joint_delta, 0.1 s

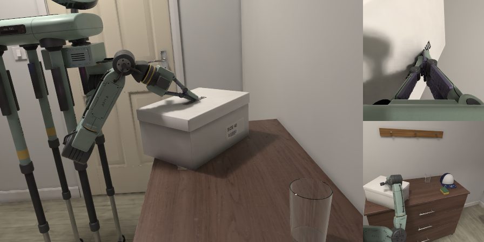R joints 100 60 -42 119 90 -89 80, 606 -311 1015, 80 21 -56, 54 15 83, 0. Torso joints 605. Camera 618 -1272 1255, -5 95 -32, 100 3 -9

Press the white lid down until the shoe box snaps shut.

R505479486503486495486501 T499
